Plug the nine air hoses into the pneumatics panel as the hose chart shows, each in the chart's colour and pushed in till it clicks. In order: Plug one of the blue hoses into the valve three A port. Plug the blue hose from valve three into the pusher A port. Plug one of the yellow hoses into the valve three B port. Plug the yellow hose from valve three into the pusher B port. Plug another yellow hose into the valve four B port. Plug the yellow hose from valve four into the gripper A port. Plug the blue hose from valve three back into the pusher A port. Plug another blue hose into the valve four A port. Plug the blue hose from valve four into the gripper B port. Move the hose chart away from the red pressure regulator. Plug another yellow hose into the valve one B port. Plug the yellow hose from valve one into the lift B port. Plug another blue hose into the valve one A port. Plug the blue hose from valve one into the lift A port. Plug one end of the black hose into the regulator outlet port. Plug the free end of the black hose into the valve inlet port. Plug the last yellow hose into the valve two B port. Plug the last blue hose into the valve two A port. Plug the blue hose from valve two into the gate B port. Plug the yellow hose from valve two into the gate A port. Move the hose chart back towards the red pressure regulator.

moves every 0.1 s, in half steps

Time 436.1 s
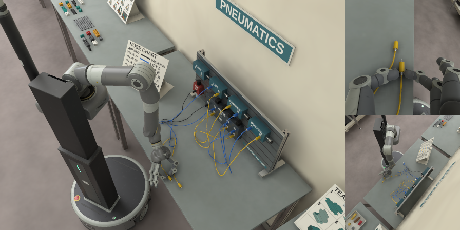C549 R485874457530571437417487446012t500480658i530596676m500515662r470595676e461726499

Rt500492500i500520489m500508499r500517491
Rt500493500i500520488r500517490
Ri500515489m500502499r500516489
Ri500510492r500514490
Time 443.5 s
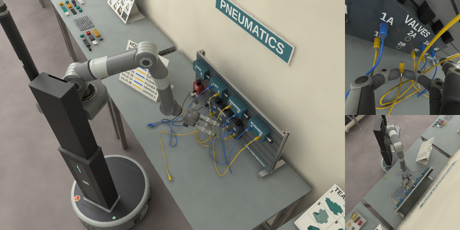C549 R547854530584553493529443423005t500483659i530600673m500511661r470601673e465720529

R535510525t500520487i500499501m500470478r500498501
R527506518i500497501m500469477r500497501
R515504511t500519488i500496502m500470479r500496502
R505502503t500521486i500496502m500468476
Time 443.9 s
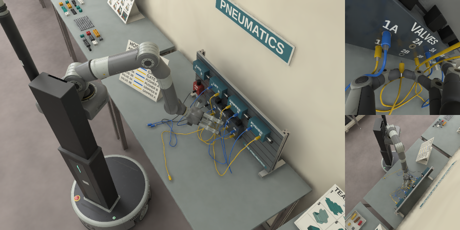C549 R551855534584553494530443423005t500483659i530598674m500511661r470597675e466723532

Rt500522485m500467474
R502498500t500523485
Rt500523484m500466473
Rm500465472r500499500
hold
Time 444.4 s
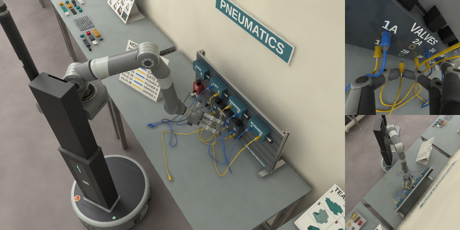C549 R552855534584553494530443423005t500483659i530596675m500511662r470596675e466723532

hold
R510500506t500524483i500498501r500499501
R519500510499500502500
R521500511
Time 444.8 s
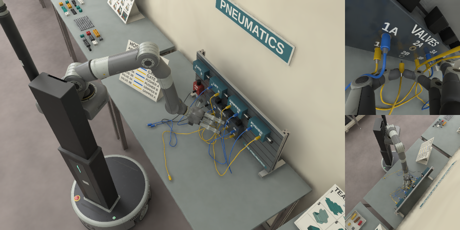C549 R553855534584554494531443424005t500483659i530596676m500511662r470595676e466724533

R519498512
R517496510
R516496508
R511496504504494493500
